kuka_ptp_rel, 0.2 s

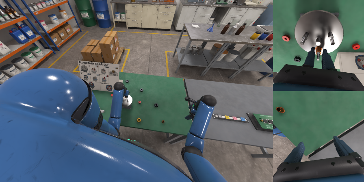R joints -4 21 94 3 -112 97, 561 -170 120, 6 6 -100, 100 -2 6, 94. L joints 26 -2 116 4 -98 -13, 441 377 85, 29 6 -96, -21 98 0, 25. Torso joints 722. Base. Camera 93 39 818, 50 31 -81, 53 -85 0

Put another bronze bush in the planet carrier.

R: PTP_REL {A1 0.01, A2 0.02, A3 -0.05, A4 0.00, A5 0.02, A6 -0.01}
L: PTP_REL {A1 -1.02, A2 1.21, A3 3.93, A4 -0.09, A5 -5.16, A6 0.85}
L: GRIP(42.1)
